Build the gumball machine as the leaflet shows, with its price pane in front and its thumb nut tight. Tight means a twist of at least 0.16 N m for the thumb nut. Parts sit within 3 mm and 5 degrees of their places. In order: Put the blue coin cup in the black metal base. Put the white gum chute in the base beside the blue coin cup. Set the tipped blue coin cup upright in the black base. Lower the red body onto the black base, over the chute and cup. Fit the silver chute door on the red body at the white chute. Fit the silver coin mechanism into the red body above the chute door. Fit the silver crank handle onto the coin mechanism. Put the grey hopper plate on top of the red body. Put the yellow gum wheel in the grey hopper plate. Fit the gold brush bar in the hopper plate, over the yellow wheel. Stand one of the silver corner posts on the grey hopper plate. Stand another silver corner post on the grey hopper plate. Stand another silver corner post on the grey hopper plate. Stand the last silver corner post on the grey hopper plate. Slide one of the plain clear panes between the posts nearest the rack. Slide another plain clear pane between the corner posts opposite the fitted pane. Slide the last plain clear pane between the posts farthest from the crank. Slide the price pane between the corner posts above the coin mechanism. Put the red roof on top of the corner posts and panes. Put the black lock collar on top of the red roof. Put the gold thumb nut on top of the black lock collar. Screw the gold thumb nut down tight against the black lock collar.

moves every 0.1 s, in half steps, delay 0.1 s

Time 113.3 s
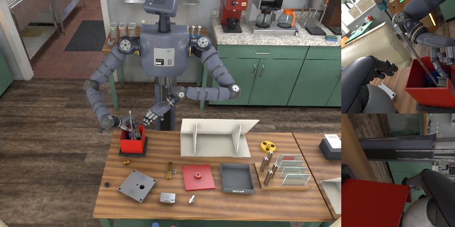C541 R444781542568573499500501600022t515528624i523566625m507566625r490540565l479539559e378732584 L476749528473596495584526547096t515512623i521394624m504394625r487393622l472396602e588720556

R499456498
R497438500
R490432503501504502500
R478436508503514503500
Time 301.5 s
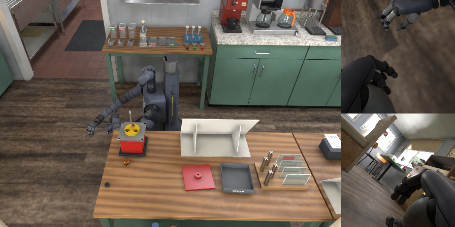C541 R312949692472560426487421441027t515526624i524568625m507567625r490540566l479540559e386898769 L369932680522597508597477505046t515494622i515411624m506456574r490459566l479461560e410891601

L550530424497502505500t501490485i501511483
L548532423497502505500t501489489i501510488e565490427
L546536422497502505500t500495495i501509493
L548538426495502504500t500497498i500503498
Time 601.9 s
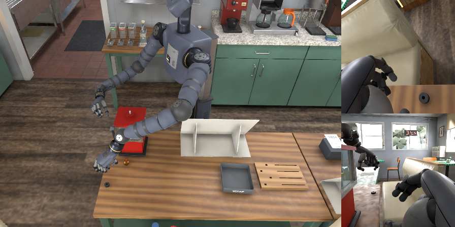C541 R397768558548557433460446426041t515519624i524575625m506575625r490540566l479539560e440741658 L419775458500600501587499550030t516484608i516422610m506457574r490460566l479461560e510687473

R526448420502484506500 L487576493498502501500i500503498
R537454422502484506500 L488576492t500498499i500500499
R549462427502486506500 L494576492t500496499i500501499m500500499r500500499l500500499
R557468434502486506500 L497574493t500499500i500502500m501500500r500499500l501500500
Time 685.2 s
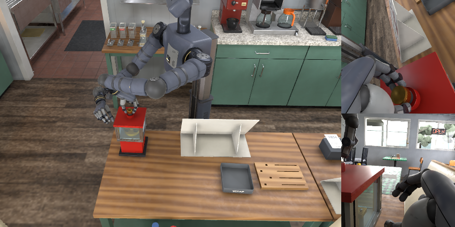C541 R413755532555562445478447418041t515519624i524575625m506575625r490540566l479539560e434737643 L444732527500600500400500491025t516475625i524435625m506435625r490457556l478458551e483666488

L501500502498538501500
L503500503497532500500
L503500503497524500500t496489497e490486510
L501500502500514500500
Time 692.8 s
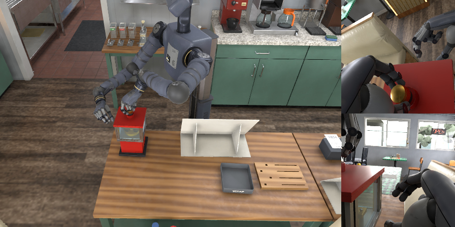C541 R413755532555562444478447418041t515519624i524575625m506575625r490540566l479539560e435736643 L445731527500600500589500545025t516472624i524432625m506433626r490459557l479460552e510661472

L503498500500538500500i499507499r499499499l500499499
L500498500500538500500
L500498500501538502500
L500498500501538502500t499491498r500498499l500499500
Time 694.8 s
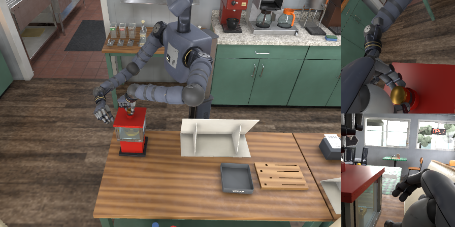C541 R413755532555562445478447418041t515519624i524575625m506575625r490540566l479539560e435736642 L444731527500600500556500417025t515474625i523434626m506434625r490457556l478458551e522662469

L500498503500538500500
L500500503500538500500e474508506
L500500503500538500500
L500498503500538500500
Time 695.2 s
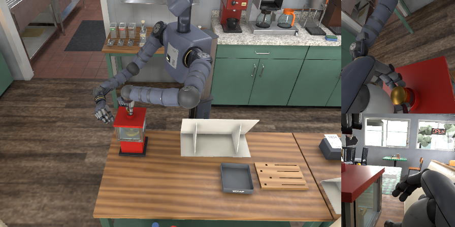C541 R413755532555562445478447418041t515519624i524575625m506575625r490540566l479539560e435736642 L444731527500600500529500404025t515474625i523435625m506434625r490457556l478458551e517664470

L500500503500538500500
L500500503500538500500
L500498503499538498500
L500498503499538498500e464500513
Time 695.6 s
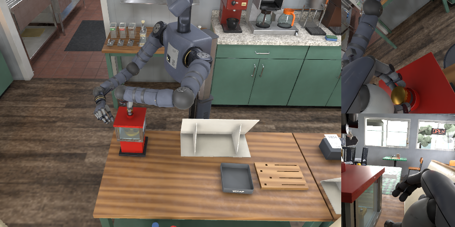C541 R413755532555562445478447418041t515519624i524575625m506575625r490540566l479539560e435736642 L444731527500600500501500400025t515474625i523435625m506434625r490457556l478458551e511667471

L500500503500540500500
L501500504500540500500i500503499m501502499
L501500504497538500500
L501500504497538500500e466496515
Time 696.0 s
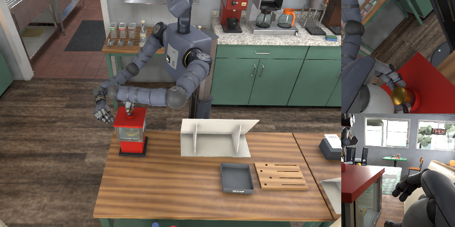C541 R413755532555562445478447418041t515519624i524575625m506575625r490540566l479539560e434737643 L444731527500600500472500404025t516475625i524435625m506435625r490457556l478458551e504668474

Re502498499 L501500504499538498500
L503502503500538500500e470500517
Re498508501 L501500502500538500500
L500500503497538500500
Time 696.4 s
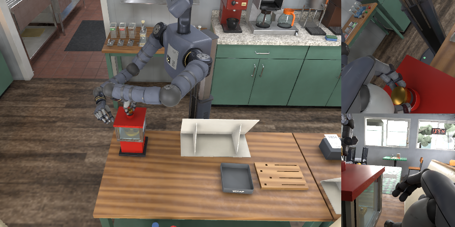C541 R413755532555562445478447418041t515519624i524575625m506575625r490540566l479539560e434737643 L444731527500600501446501416025t516475625i524435625m507434625r490457556l478458551e497667478

L503502503497538500500t498487497
L503500503499538498500
L500500503499538498500
L500500503498538501500
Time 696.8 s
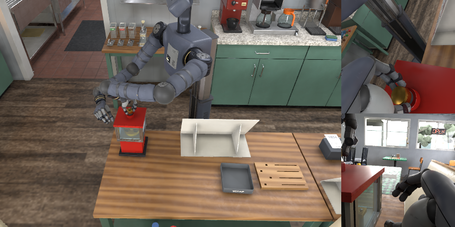C541 R413755532555562445478447418041t515519624i524575625m506575625r490540566l479539560e435736643 L444731527500600500424501435025t516475625i524435625m507434625r490457556l478458551e491668481

L500500503498538501500
L500498503497540500500
L500500503497540500500e475492520
L501500504498538501500
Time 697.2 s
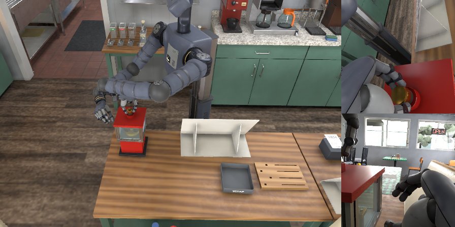C541 R413755532555562445478447418041t515519624i524575625m506575625r490540566l479539560e435736643 L444731527500600500408500460025t516474625i524435625m507434625r490457556l478458551e486667485

L501498504498538501500
L503498503497538500500
L501498504497538500500
L501498504498538501500e484490515
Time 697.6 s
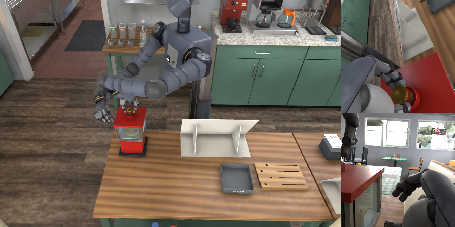C541 R413755532555562445478447418041t515519624i524575625m506575625r490540566l479539560e435736643 L444731527500600500401500487025t516474625i524434625m507434625r490457556l478458551e483667488

L503498503498538501500e485476517
L503498503497536500500e485468517
L503498503497528500500
L503500503498520501500
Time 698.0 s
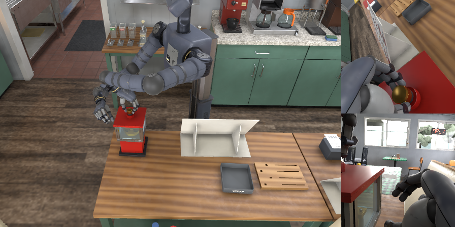C541 R413755532555562444478447418041t515519624i524575625m506575625r490540566l479539560e435735642 L444731527500600500401500513025t516473625i524433626m507434625r490457556l478458551e480662491

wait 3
Lt498491498
Lt499496499i499502500m500501500
Lt500501500i500499500m500499500
Lt500502500i500498500m500498500
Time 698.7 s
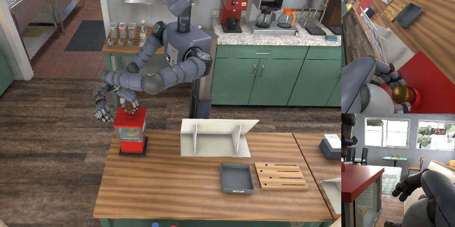C541 R413755532555562445478447418041t515519624i524575625m506575625r490540566l479539560e435736642 L444731527500600500401500517027t516474625i524433626m507433625r490457556l478458551e480662491

Lt500503500i500497500m500496500
Lt500503500i500496500m500495500
Lt499507500i500493500m500493500r500502504l501502502
L500500497500500500500t499505500r500501503l500501503
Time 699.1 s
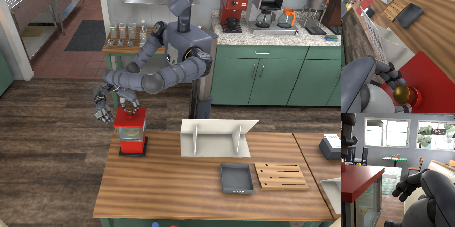C541 R413755532555562444478447418041t515519624i524575625m506575625r490540566l479539560e435736642 L444731527500600500401500517036t516479625i524428626m507428625r490457556l478458551e480662491

Lr500502507l501502506
Lr500500504l500501504
Lr500500504
L500500500500492500500i499500500r500500502l500500502
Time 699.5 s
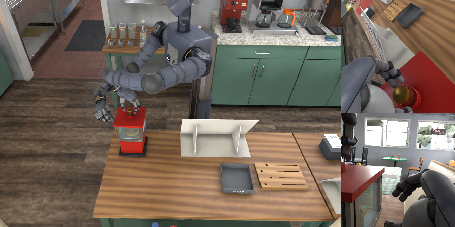C541 R413755532555562444478447418041t515519624i524575625m506575625r490540566l479539560e435736642 L444731527500600500402500517043t515482625i524424626m507425625r490458563l478460557e480662491

L500500500500482500500r500500502
L500500500500464500500l500500502
L500500497500444500500r500500502
L500500497500436500500r500501501e524504478
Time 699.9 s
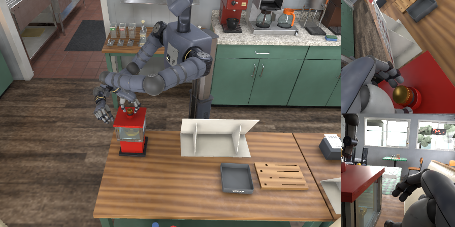C541 R413755532555562444478447418041t515519624i524575625m506575625r490540566l479539560e435736642 L444731527500600500400500490043t515482625i523424626m507425625r490459565l478460559e482664489

L500500500500436500500r500501501l501501501
L500498500500436500500r500501501
L500498500500436500500e536502471
L501500502501436502500
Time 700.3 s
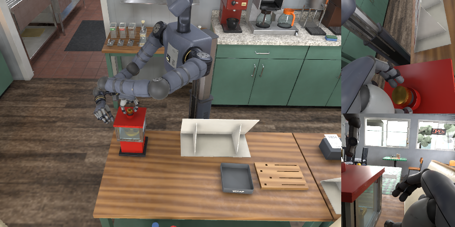C541 R413755532555562444478447418041t515519624i524575625m506575625r490540566l479539560e435735642 L444731527500600499417500444043t515482625i523424626m507425625r490460566l479461560e489665483

L503502500501436502500
L502502499500434500500e547498472
Re498506501 L500498500500434500500
L500496503500436500500
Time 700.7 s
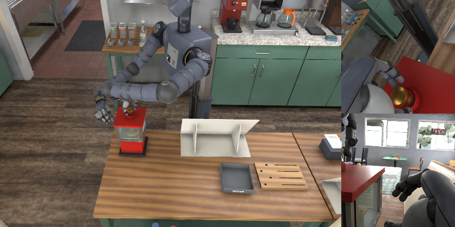C541 R413755532555562445478447418041t515519624i524575625m506575625r490540566l479539560e435736642 L444731527501600499455500411043t515482625i523424626m507425625r490460566l479461560e499664477

L500498503501436502500
L503502500501436502500
L500500497501436502500
L499500498500436500500e552488484
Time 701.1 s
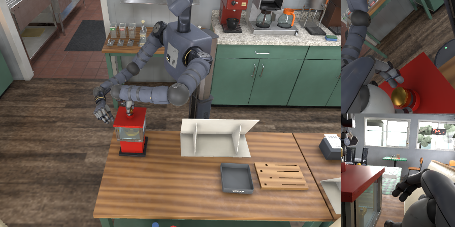C541 R413755532555562444478447418041t515519624i524575625m506575625r490540566l479539560e435736642 L444731527500600500503500400043t515482625i523424626m507425625r490460566l479461560e511664472

Re500500500 L500500500500436500500
L501498502500436500500
L501498502500436500500
L501500502500434500500
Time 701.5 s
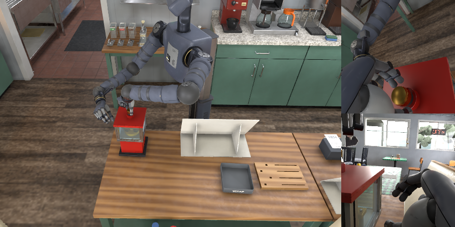C541 R413755532555562444478447418041t515519624i524575625m506575625r490540566l479539560e435736642 L444731527501600500550499413043t515482625i523424626m507425625r490460566l479461560e520658470

L500500500500434500500
L500500500500440500500
L503498503500446500500e508474504
L503498503500446500500e512510496
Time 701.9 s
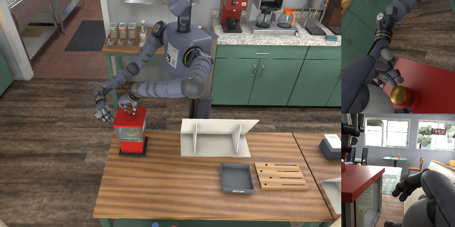C541 R413755532555562444478447418041t515519624i524575625m506575625r490540566l479539560e435735642 L445731527501600500583499445043t515482625i523424626m507425625r490460566l479461560e523651470

L502500499500440500500
L500502497500434500500
L499500498498434501500
L498500501498434501500
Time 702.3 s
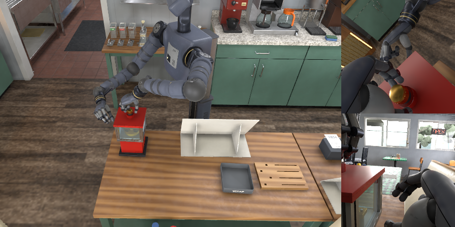C541 R413755532555562445478447418041t515519624i524575625m506575625r490540566l479539560e435736642 L445731527501600500599499489043t515482625i523424626m507425625r490460566l479461560e522656470

L496498501500434500500
L496500501500434500500
L498500501500434500500e435502519
L500500500500440500500
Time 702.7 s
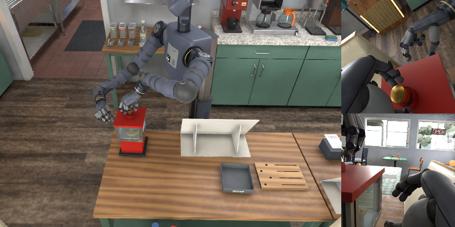C541 R413755532555562444478447418041t515519624i524575625m506575625r490540566l479539560e435735642 L445731527500600501592500538043t515482625i523424626m507425625r490460566l479461560e511658472

L500500500499458498500
L500502500499476498500
hold
L500500500500498500500
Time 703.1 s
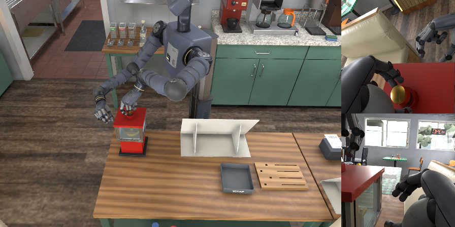C541 R413755532555562444478447418041t515519624i524575625m506575625r490540566l479539560e435735642 L444731527500600500582500557043t515482625i523424626m507425625r490460566l479461560e505659475

Lt500497500i500503500m500502500
Lt500494500i500506500m500505500
hold
Lt499494500i500506500m500505500
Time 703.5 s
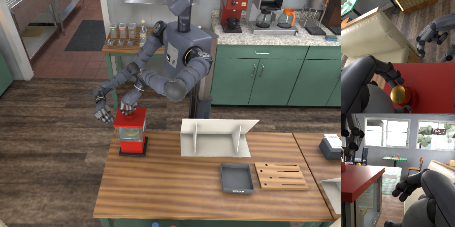C541 R413755532555562444478447418041t515519624i524575625m506575625r490540566l479539560e435735642 L444731527500600501582500557034t516478625i523429626m507429625r490460566l479461560e505659475

Lt499495500i500506500m500505500
Lt500495500i500506500m500505500
Lt500494500i500501500m499500500
Lt500495499i500503499m499501499r500500499
Lt501491497i499505498m499503498r500500497l500499498
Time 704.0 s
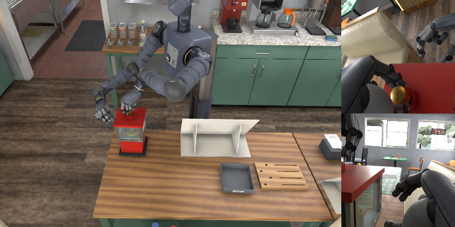C541 R413755532555562444478447418041t515519624i524575625m506575625r490540566l479539560e435735642 L444731527500600501582500557026t515473625i524433626m506431625r490460565l479461559e505659475

Lt501490497i499507498m500506498l500500497
Lr500500497l501500497
Lt501490498i499507499r500500497l501500497
Lr500500497
Lr500500497l500500498
Li499507498r500500497l500500498
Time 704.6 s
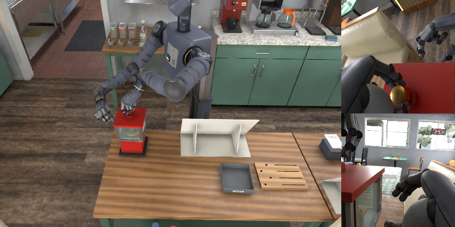C541 R413755532555562444478447418041t515519624i524575625m506575625r490540566l479539560e435735642 L444731527500600501582500557025t515473625i524434626m506432625r490460561l479461555e505659475

hold
L503500500500506500500t501489497r500499497l500499498
L501500502500514500500
L503500500500524500500
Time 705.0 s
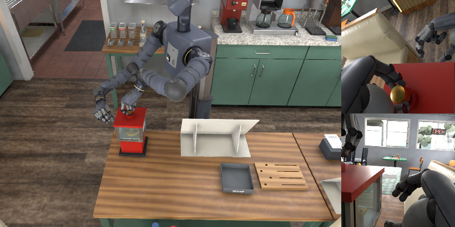C541 R413755532555562444478447418041t515519624i524575625m506575625r490540566l479539560e435735642 L444731527500600501585500553025t515473624i524434626m506433625r490459558l479460552e506659474

L502500499500534500500r499499499l500499499e536494487
L502500499500538500500
L503500500500538500500
L503500500500538500500t499490498r500499499l500499499
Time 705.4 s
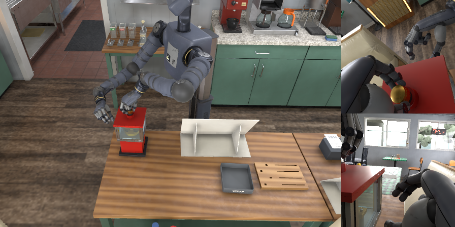C541 R413755532555562444478447418041t515519624i524575625m506575625r490540566l479539560e435735642 L444731527500600500596500528025t516472624i524434626m506432625r490459557l479459552e514658471

L503500500500538500500
L500500500500538500500
L500500500500538500500e527490496
L500500500500538500500
